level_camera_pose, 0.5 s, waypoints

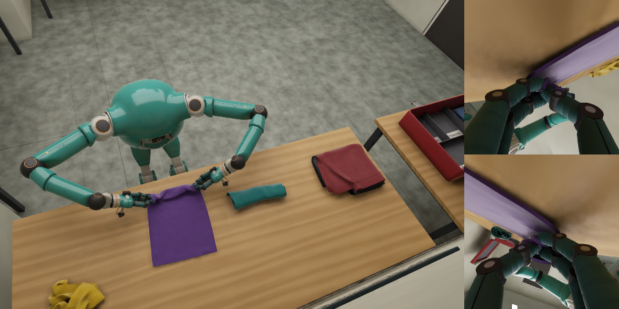R -279 1295 580, 79 53 30, -56 44 71, 0, tips 0 -11 145, 12 3 146, -12 3 148. L -62 1295 662, -80 52 -30, 5 -44 -90, 0, tips 0 7 144, 12 -4 146, -12 1 144. Base. Camera 2130, 7 83 55, 100 -8 0
R430824395579553530444544571000t500500500i500500500m500500500 L484824416420552470505456410000t500500500i500500500m500500500 B500500500

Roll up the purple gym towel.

R430825394577556529446534577000t500513494i500490495m500487493 L485825415422556471511466407000t500490495i500510495m500504498
